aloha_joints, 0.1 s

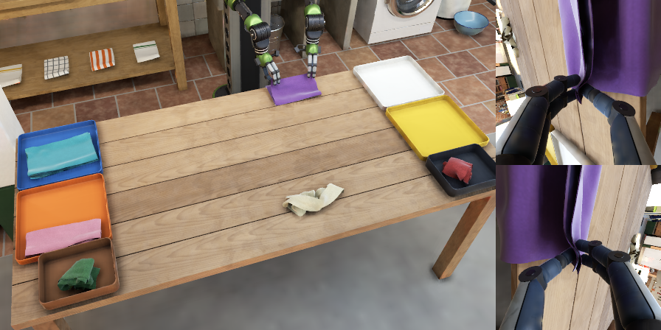R joints -13 5 72 1 -70 -6, 579 -91 65, 69 24 -68, 64 23 73, 0, tips 0 -10 145, 12 5 147, -12 8 146. L joints -13 6 71 1 -70 -8, 582 89 66, 68 -26 -68, -64 23 -73, 0, tips 0 9 146, 12 -6 147, -12 -5 147. Torso joints 810. Base. Camera 2173 -738 1393, -64 21 -74, 31 95 0
[-0.228, 0.107, 1.238, 0.021, -1.222, -0.134, 0.00, 0.000, 0.009, 0.146, 0.012, -0.006, 0.147, -0.012, -0.005, 0.147, -0.233, 0.096, 1.249, 0.010, -1.219, -0.110, 0.00, 0.000, -0.010, 0.145, 0.012, 0.005, 0.147, -0.012, 0.008, 0.146, 0.810, 0.000, 0.000, 0.000]

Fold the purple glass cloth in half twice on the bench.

[-0.215, 0.131, 1.243, 0.029, -1.204, -0.149, 0.00, 0.000, 0.003, 0.144, 0.012, -0.001, 0.145, -0.012, -0.001, 0.146, -0.216, 0.121, 1.256, 0.020, -1.212, -0.129, 0.00, 0.000, -0.003, 0.142, 0.012, -0.003, 0.144, -0.012, 0.004, 0.144, 0.811, 0.000, 0.000, 0.000]
